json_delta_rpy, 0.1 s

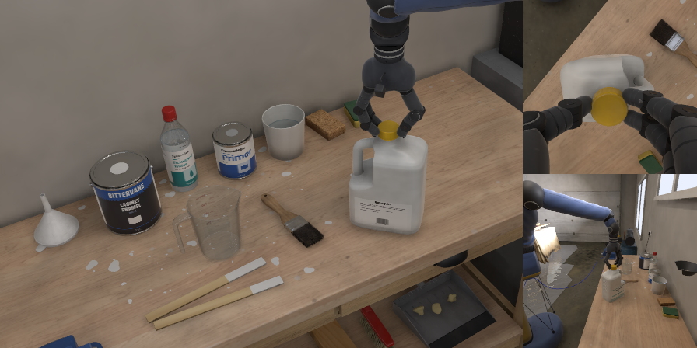R 535 -778 273, 0 -1 -100, 100 -7 0, 36, tips 0 -32 176, 15 24 176, -15 28 177. Camera 279 430 1174, 33 -70 -64, -93 -35 -10

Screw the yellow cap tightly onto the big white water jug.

{"arm": {"position": {"x": 0.6, "y": 0.5, "z": -0.4}, "rotation": {"roll": 0.0, "pitch": 0.0, "yaw": 0.3}, "grip": 0.14}}
